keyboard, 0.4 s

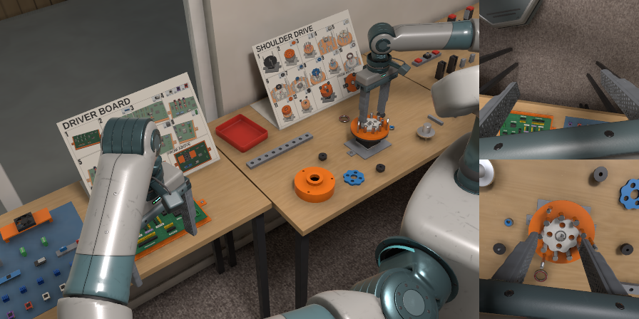R 344 922 1216, 0 100 0, -84 1 -55, 66. L -191 688 534, 0 100 0, -64 0 -77, 128. Base. Camera 1046, -5 66 75, 100 8 0

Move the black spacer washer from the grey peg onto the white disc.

R> d38 r4 w73 q3 x26
